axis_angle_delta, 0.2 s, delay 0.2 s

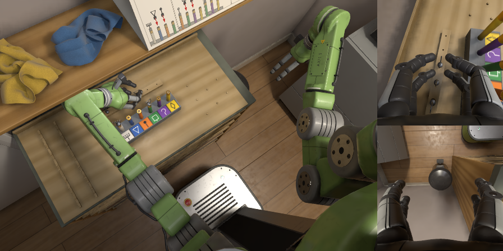R 389 -471 75, 0 0 -100, 0 100 0, 126, tips 18 -74 147, 18 74 147, -18 74 147, -18 -74 147. L 620 100 65, 11 -64 -76, -99 -17 0, 17, tips 18 17 147, 18 -16 146, -18 -17 146, -18 17 147. Base. Camera 252 188 894, 18 -21 -96, -56 -82 8

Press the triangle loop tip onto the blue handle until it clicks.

right position: 0.0 0.0 0.0
left position: 0.0 -0.5 -0.5; rotation: 0.73 -0.08 0.68 0.2; gripper: 1.7; thumb: 0.0 0.0 0.0; index: 0.0 0.0 0.0; middle: 0.0 -0.1 0.0; ring: 0.0 0.0 0.0
base: 0.0 0.0 0.0
